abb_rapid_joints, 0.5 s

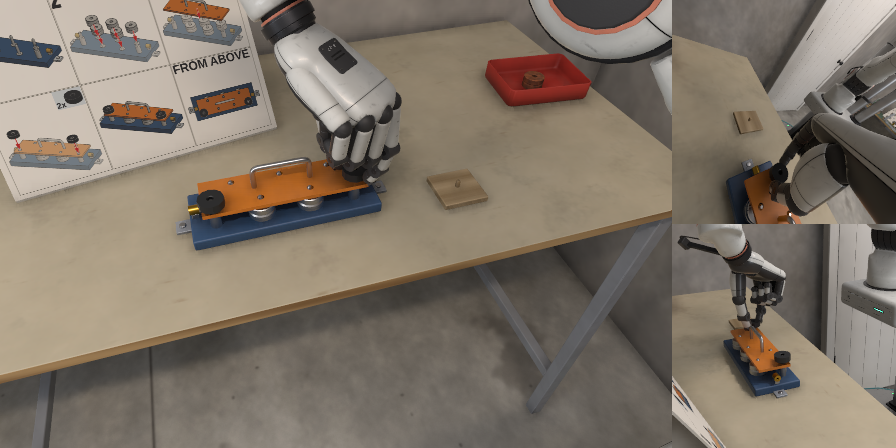R joints -20 51 57 -62 138 114, 622 143 76, 0 -1 -100, -84 -55 0, 16, tips 22 40 176, 22 91 178, 9 64 89, -14 61 79, -31 59 72. Torso joints 465. Camera 139 359 507, 65 -25 -72, -36 -93 0
MoveAbsJ [-19.5,50.8,57.3,-61.5,138.1,113.9], vmax, fine, tool0;
g_MoveTo 16.1;
Set_thumb [21.9,40.0,175.8];
Set_index [21.6,91.2,177.6];
Set_middle [9.2,63.6,89.0];
Set_ring [-14.3,60.6,79.5];
Set_little [-31.1,59.2,72.5];
Set_torso [465.0];

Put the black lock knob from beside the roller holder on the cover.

MoveAbsJ [-19.0,51.0,57.0,-60.4,138.4,114.8], vmax, fine, tool0;
g_MoveTo 18.1;
Set_thumb [21.8,38.8,175.8];
Set_index [21.7,92.2,177.6];
Set_middle [9.1,63.1,89.8];
Set_ring [-14.8,60.5,79.4];
Set_little [-30.4,59.0,73.0];
